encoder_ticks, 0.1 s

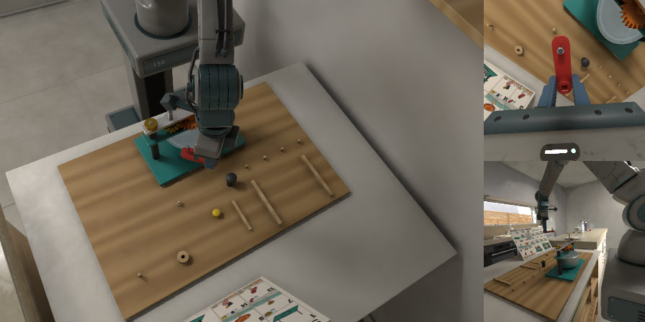R joints -5 31 -25 93 15 59 109, 582 -119 247, 1 0 -100, -72 69 -1, 23. Torso joints 579. Base. Camera 927 -333 954, -38 33 -87, 50 86 11
1992,2400,1765,3107,2216,2718,3290,23,579,0,0,2048

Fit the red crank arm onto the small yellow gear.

1964,2347,1728,3166,2207,2717,3374,0,579,0,0,2048
